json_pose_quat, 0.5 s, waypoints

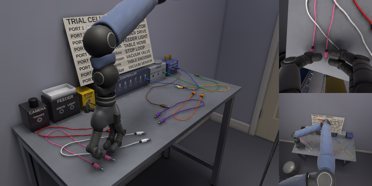R 639 50 27, 2 8 -100, -15 -98 -8, 16, tips 0 -20 158, 15 18 160, -15 19 160. Camera 330 552 505, 33 -85 -41, -93 -36 0
{"arm": {"position": [0.639, 0.050, 0.027], "rotation": [0.039, -0.996, 0.077, -0.005], "gripper": 0.016, "thumb": [0.000, -0.020, 0.158], "index": [0.015, 0.018, 0.160], "middle": [-0.015, 0.019, 0.160]}}

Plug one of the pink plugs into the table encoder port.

{"arm": {"position": [0.639, 0.050, 0.005], "rotation": [0.048, -0.996, 0.076, -0.008], "thumb": [0.000, -0.020, 0.159], "middle": [-0.015, 0.018, 0.159]}}
